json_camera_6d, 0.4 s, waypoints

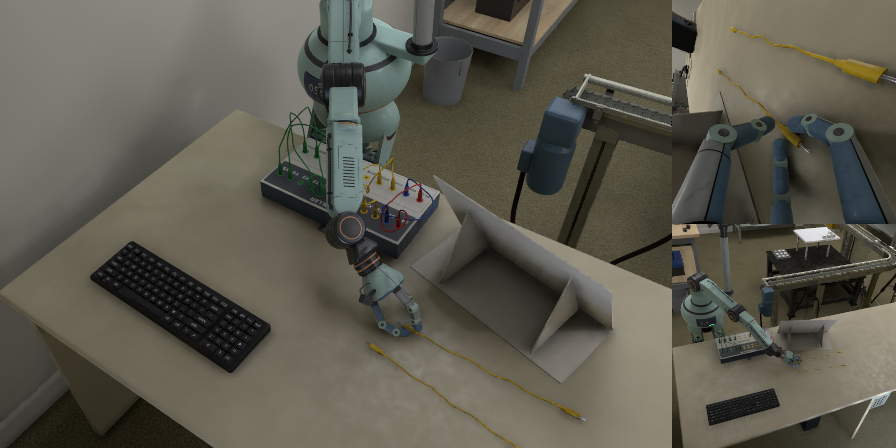R 162 221 1367, 57 82 3, -42 25 87, 21, tips 0 -21 147, 16 4 145, -18 4 145. Base. Camera 1147, 0 -70 -71
{"arm": {"position": [0.162, 0.221, 1.367], "rotation": [-0.711, 0.508, -0.486, -0.415, 0.254, 0.873], "gripper": 0.021, "thumb": [0.000, -0.021, 0.147], "index": [0.016, 0.004, 0.145], "middle": [-0.018, 0.004, 0.145]}, "base": [0.000, 0.000, 0.000]}

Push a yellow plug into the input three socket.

{"arm": {"position": [0.164, 0.229, 1.377], "rotation": [-0.711, 0.509, -0.484, -0.416, 0.251, 0.874], "gripper": 0.031, "thumb": [0.000, -0.021, 0.147], "index": [0.022, 0.014, 0.148], "middle": [-0.020, 0.014, 0.148]}, "base": [0.000, 0.000, 0.000]}
